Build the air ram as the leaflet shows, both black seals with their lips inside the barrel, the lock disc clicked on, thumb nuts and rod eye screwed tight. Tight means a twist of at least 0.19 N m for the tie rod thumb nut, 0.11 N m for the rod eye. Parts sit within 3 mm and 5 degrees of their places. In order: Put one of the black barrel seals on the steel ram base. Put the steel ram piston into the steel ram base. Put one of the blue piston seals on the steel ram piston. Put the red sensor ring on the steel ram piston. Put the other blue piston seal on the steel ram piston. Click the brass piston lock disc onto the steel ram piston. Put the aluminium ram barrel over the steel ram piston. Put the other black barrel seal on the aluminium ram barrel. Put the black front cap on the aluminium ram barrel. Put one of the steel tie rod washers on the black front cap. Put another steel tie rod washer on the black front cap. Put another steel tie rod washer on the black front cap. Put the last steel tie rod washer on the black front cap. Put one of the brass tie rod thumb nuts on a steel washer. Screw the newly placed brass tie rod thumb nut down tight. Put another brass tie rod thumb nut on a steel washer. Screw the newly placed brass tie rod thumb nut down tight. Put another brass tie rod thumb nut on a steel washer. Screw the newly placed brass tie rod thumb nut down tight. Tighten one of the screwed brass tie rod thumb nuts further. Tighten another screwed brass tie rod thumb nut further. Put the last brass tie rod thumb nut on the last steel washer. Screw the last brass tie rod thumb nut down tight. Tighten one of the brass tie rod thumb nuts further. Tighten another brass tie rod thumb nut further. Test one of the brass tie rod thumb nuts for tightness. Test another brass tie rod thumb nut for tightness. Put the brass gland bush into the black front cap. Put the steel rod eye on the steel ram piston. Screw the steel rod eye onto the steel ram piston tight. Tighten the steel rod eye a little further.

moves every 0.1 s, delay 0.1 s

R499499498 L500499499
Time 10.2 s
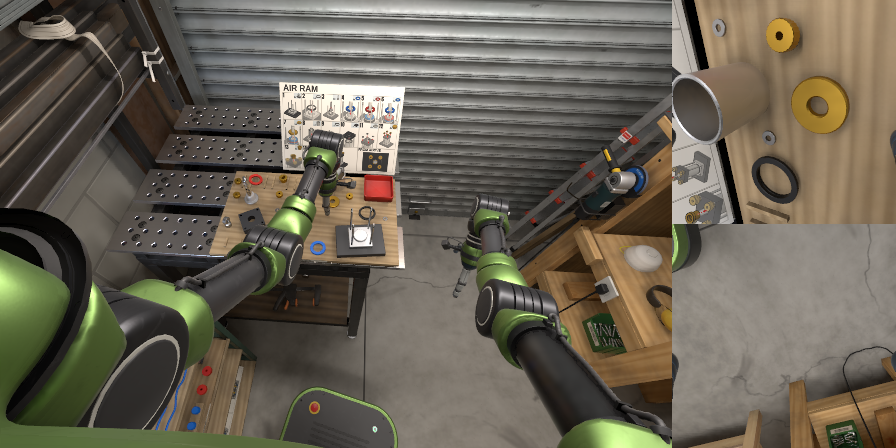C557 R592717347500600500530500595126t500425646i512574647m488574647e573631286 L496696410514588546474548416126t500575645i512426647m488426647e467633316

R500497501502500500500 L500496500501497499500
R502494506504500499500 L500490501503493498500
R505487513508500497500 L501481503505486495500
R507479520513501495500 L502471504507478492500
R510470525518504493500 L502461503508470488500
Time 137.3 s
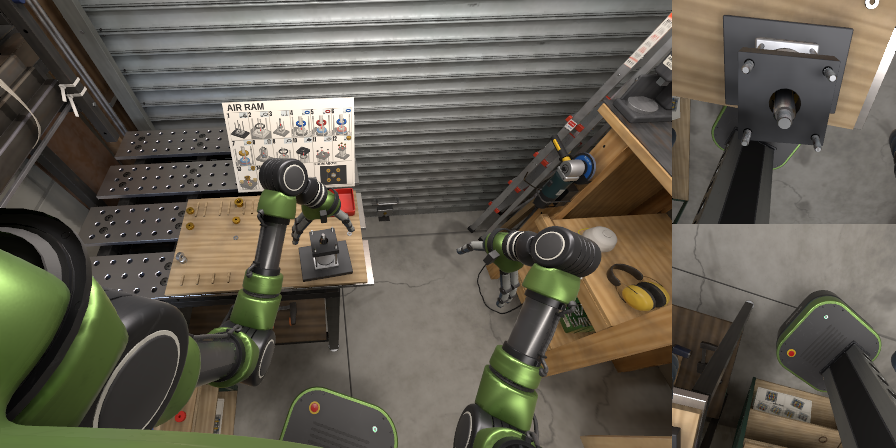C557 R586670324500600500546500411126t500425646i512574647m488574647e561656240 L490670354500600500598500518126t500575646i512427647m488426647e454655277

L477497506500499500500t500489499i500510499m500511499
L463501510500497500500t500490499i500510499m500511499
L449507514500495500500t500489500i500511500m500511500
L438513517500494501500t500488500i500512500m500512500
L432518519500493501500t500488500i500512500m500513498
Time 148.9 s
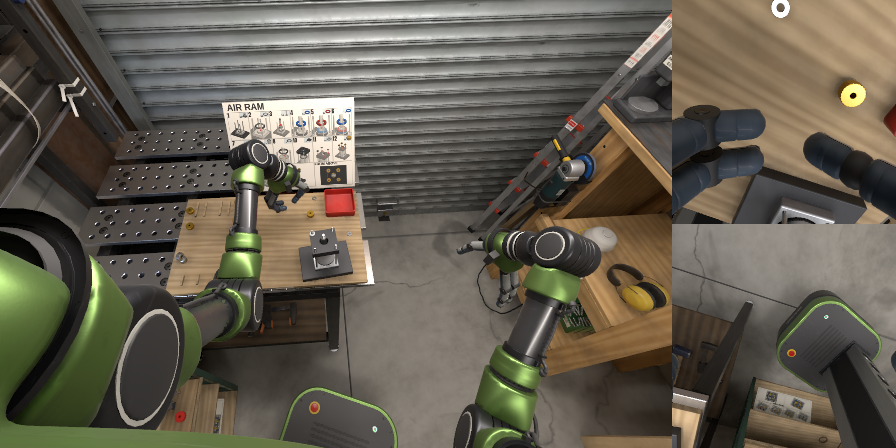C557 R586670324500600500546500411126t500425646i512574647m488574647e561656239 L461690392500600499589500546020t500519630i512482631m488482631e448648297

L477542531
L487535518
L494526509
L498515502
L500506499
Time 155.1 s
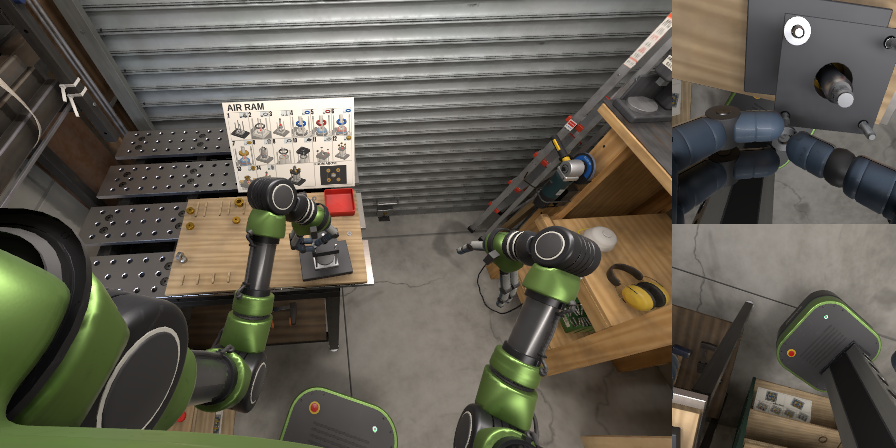C557 R586670324500600500546500411126t500425646i512574647m488574647e561656240 L484674346500600500598500520002t500510629i512491631m488491631e450657267

hold
hold
L499500498
L499502499
L498504500
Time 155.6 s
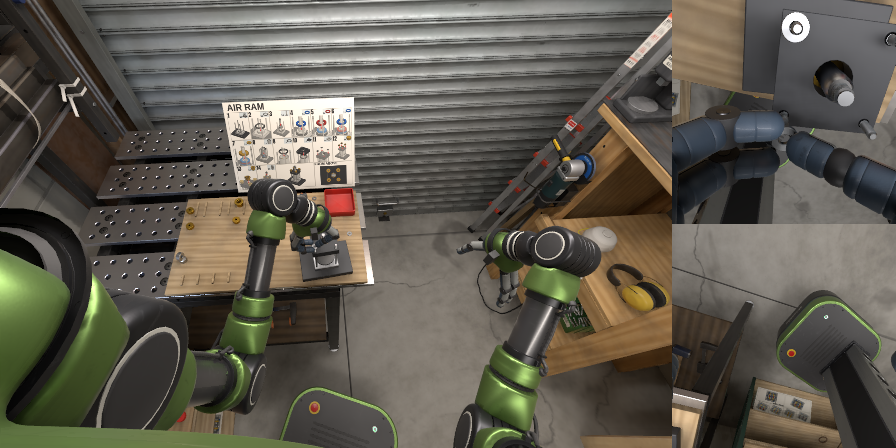C557 R586670324500600500546500411126t500425646i512574647m488574647e561656240 L484675346500600500598500520002t500510629i512491631m488491631e450657266

L499505500500500501500
L499505500
L500505499
L499505499
hold
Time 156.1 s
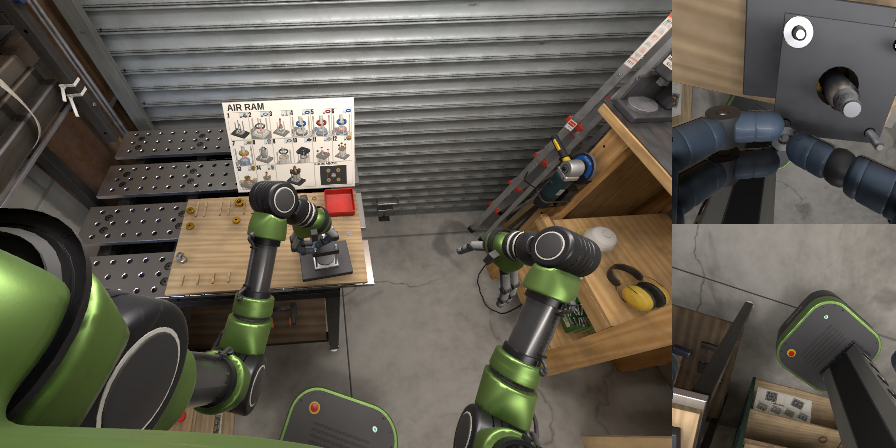C557 R586670324500600500546500411126t500425646i512574647m488574647e561656240 L484677346500600500598500520002t500510629i512491631m488491631e450657266

hold
Li500502499m500502499
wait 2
Lt500498499i500501500m500501500
Lt500501500i500501500m500501500
Lt500502500i500498500m500498500
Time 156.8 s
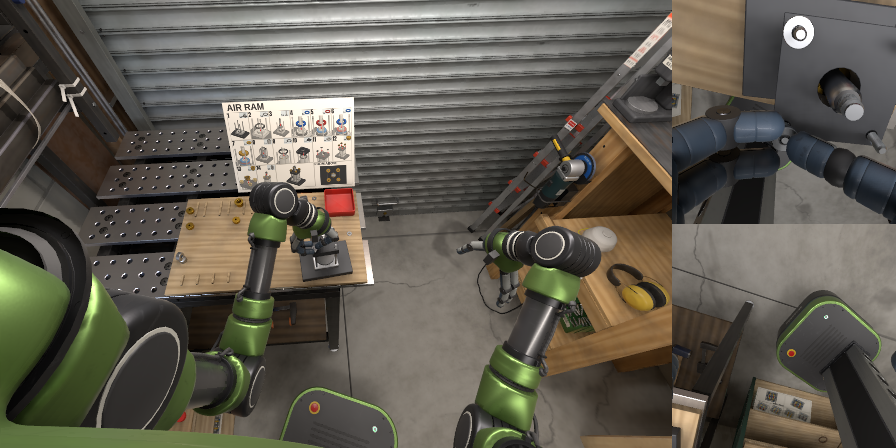C557 R586670324500600500546500411126t500425646i512574647m488574647e561656240 L484678346500600500598501520002t500510629i512491631m488491631e450657265

Lt500503500i500497500m500497500
Lt500503500i500495500m500496500
Lm500497500
hold
hold
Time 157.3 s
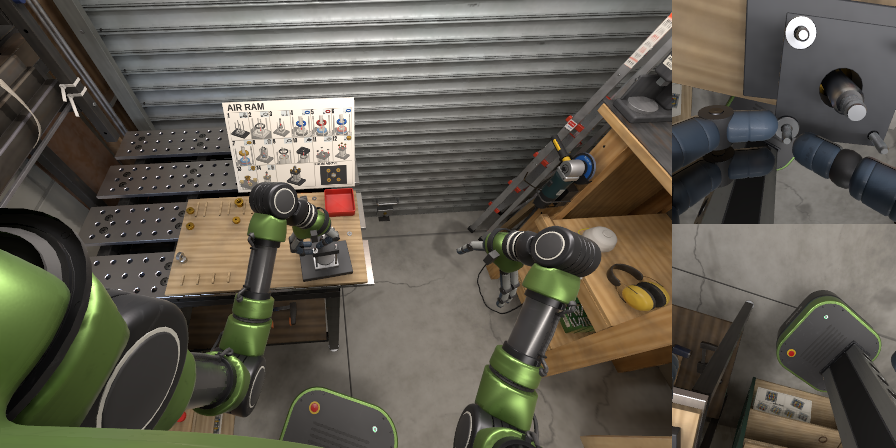C557 R586670324500600500546500411126t500425646i512574647m488574647e561656240 L484678346500600500598501520009t500514629i512487631m488488631e450657265

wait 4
L500490500500498500500t500505501i500495500m500495500
L500480503500497500500
L499473515501494500500t500504500
L498475529500491500500i500499500
L496485548500487500500
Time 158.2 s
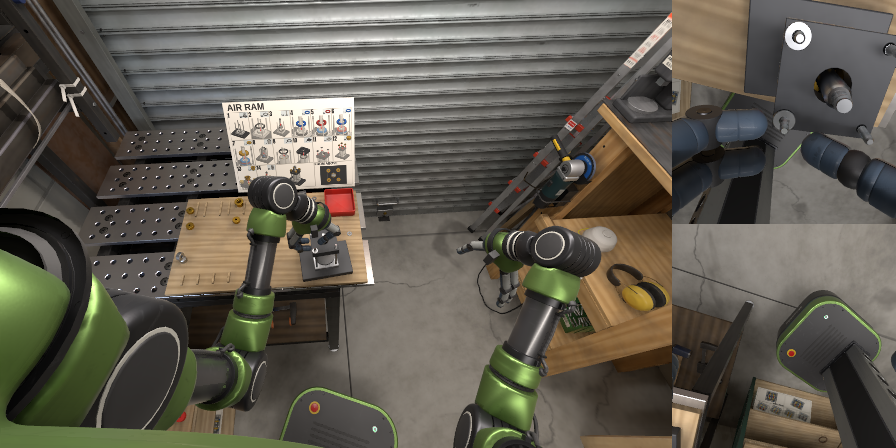C557 R586670324500600500546500411126t500425646i512574647m488574647e561656240 L484673348500600500597500523019t500518630i512482631m488483631e451657269

L495497562500483500500
L494510570500480500500
L494518570501478500500
L494525567501477500500
L495529564502476500500
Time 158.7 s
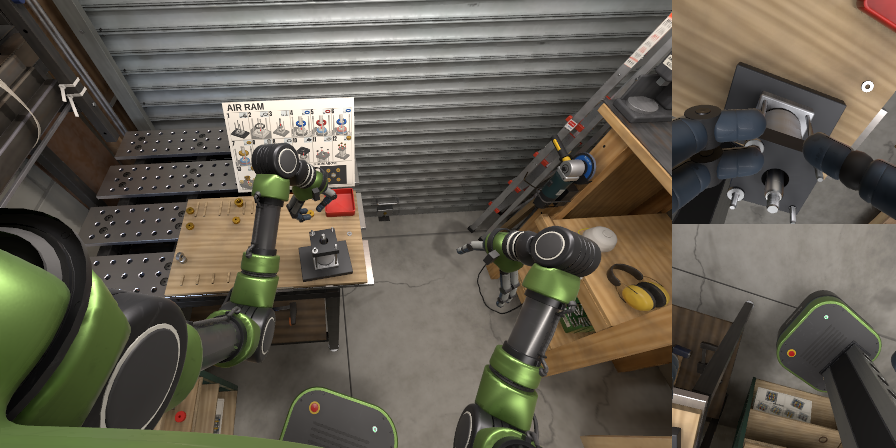C557 R586670324500600500546500411126t500425646i512574647m488574647e561656239 L482673376500600499587501550020t500519629i512482631m488482631e454651291

L495534563502476500500
L496538562502477500500
L496544560502478500500
L496548556501479501500
L496548546501482501500
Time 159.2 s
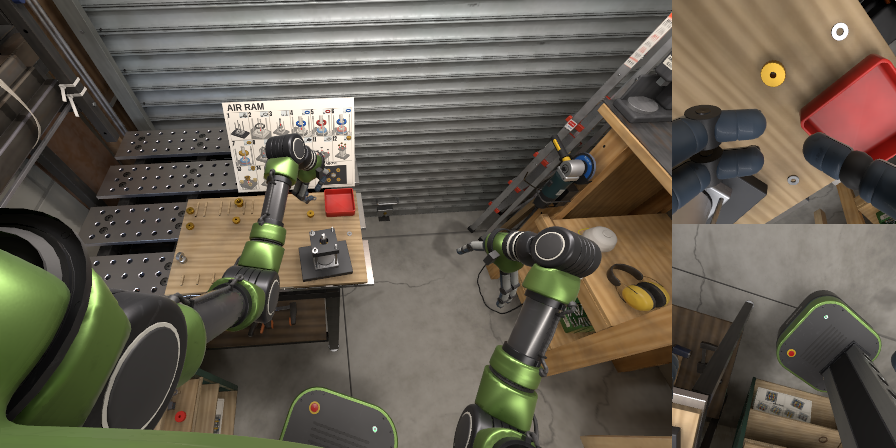C557 R586670324500600500546500411126t500425646i512574647m488574647e561656239 L481687401500600499567501574020t500519629i512482631m488482631e456644304

L496544534502486501500
L497535520502491500500
L499526509502494500500
L500515502
hold
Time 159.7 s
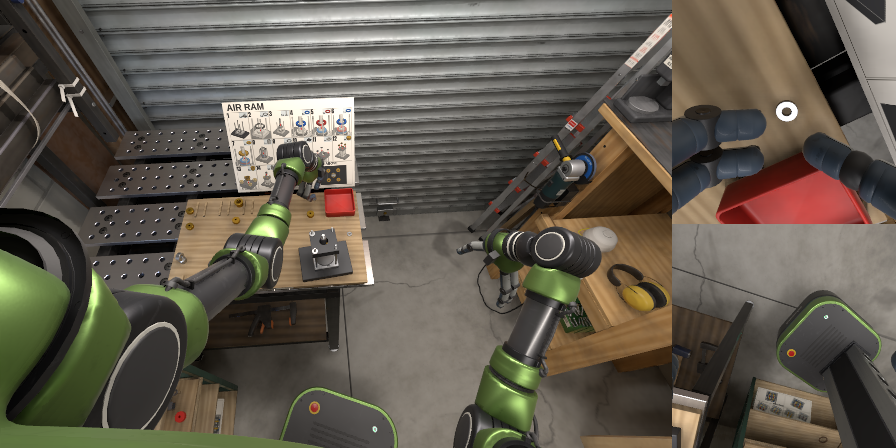C557 R586670323500600500546500411126t500425646i512574647m488574647e561656239 L480705415500600499551501586020t500519629i512482631m488482631e457636315

hold
hold
hold
hold
L499500499
L499502499
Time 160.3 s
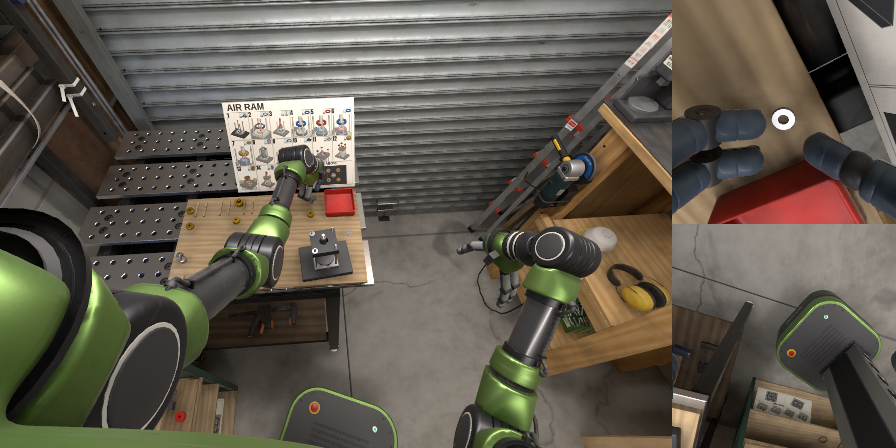C557 R586670323500600500546500411126t500425646i512574647m488574647e561656239 L480707415500600500550501586020t500519629i512482631m488482631e458636316

L500504499
L500505499501500500500
L500506499
L500506499
L500506499
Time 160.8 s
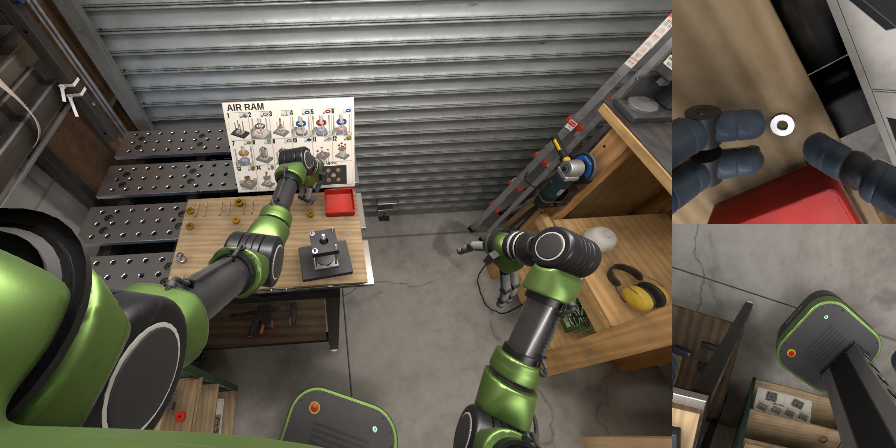C557 R586670323500600500546500411126t500425646i512574647m488574647e561656239 L480708416500600500550500586020t500519629i512482631m488482631e458636316

L500506498
L500506498
L500505499
L500505499
L500505499
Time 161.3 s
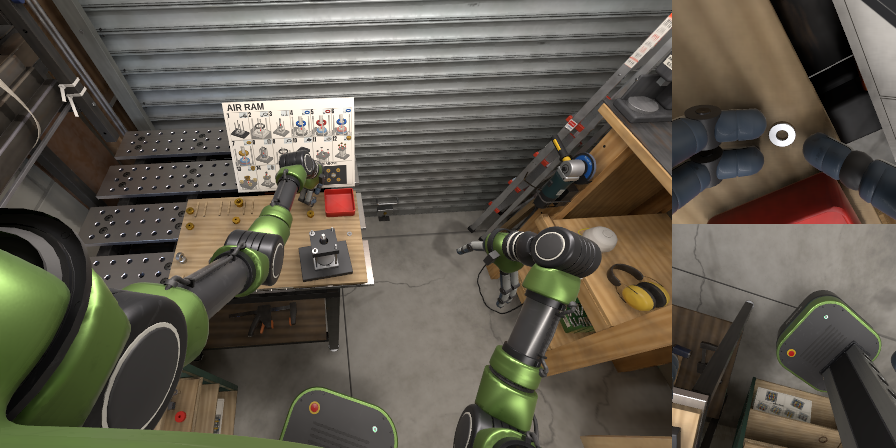C557 R586670323500600500546500411126t500425646i512574647m488574647e561656239 L480712416500600500550500586020t500519629i512482631m488482631e458635317

L500504499
hold
L499499498
Lt500502502
hold
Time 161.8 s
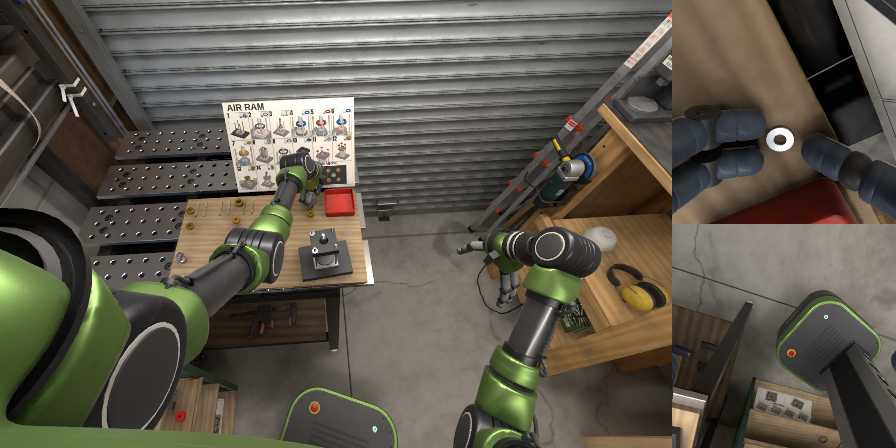C557 R586670324500600500546500411126t500425646i512574647m488574647e561656240 L480713416500600501550499586019t500518628i512482631m488482631e458634318

hold
hold
hold
Lt500496501i500505500m500505500
L500500498t500495500
Lt500495500i500505500m500505500
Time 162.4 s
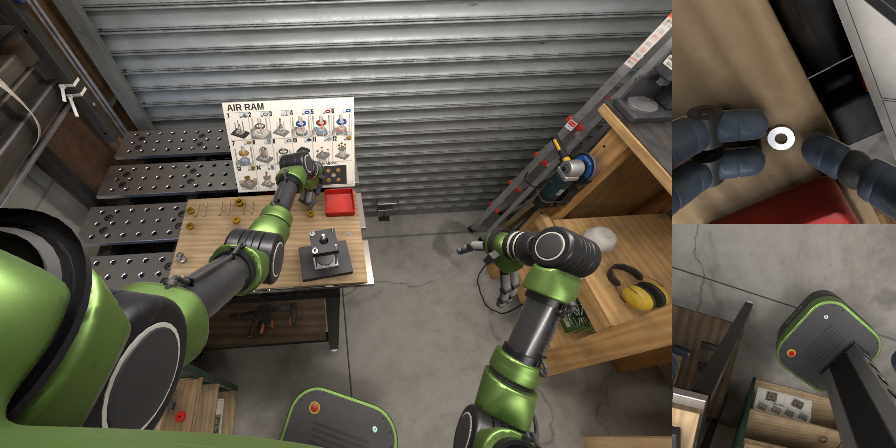C557 R586670324500600500546500411126t500425646i512574647m488574647e561656239 L480712416500600501550500586016t500517630i512484631m488484631e458635317

L500500497t500495500i500505500m500505500
Lt500495500i500505500m500505500
Lt500495500i500505500m500505500
Lt500495500i500505500m500505500
Lt500501500i500500499m500505499
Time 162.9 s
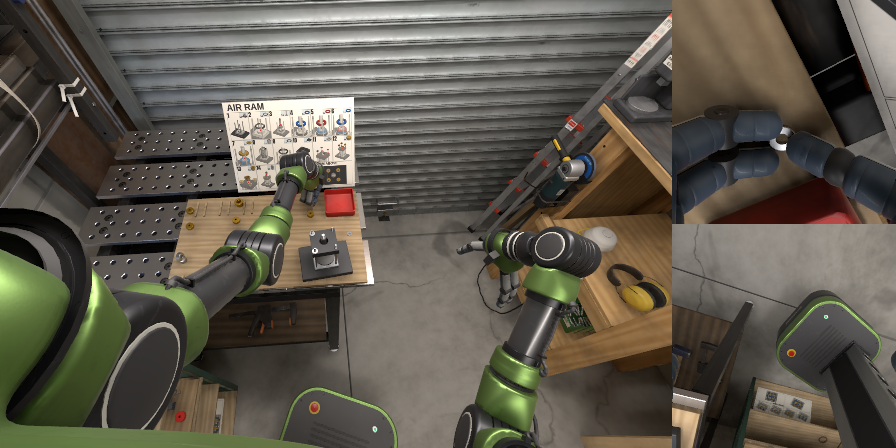C557 R586670323500600500546500411126t500425646i512574647m488574647e561656239 L480712415500600501550500586002t500510629i512491632m488491631e458635317

L500501499t500499499i500502498m500502498
L500501499t500497497i500503497
Lt500497498m500501498
Lt500497499i500504498
Lm500502499
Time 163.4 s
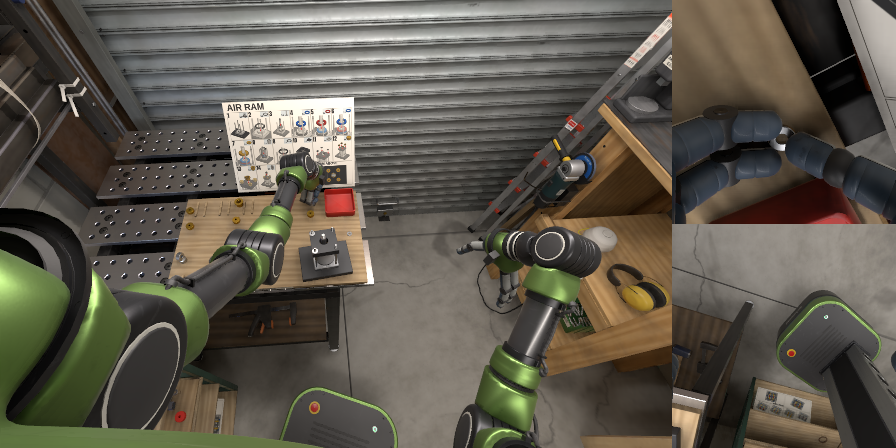C557 R586670324500600500546500411126t500425646i512574647m488574647e561656239 L480712415500600500550500586001t500509628i512490631m488492630e458635317

hold
hold
L500497499
L500493499
L500485498
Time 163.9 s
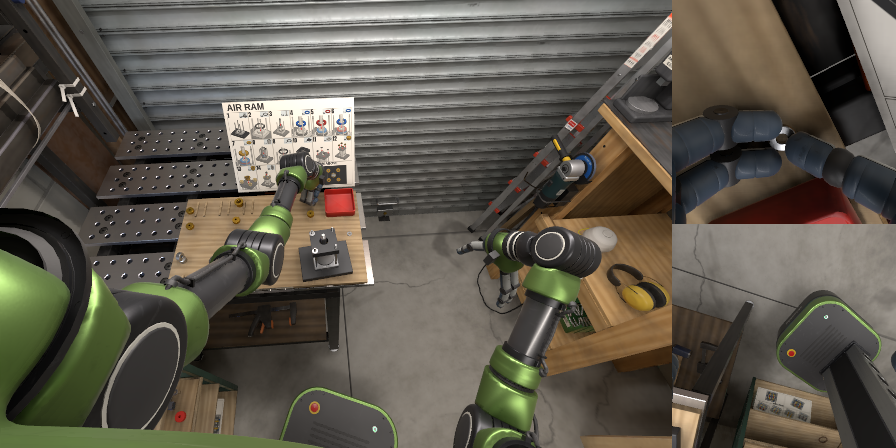C557 R586670323500600500546500411126t500425646i512574647m488574647e561656239 L480712415500600500550500586001t500509629i512490631m488492630e458635317

L501476495
L503464486500502499500
L506455476500505500500
L509450463500507500500
L513450452499508500500
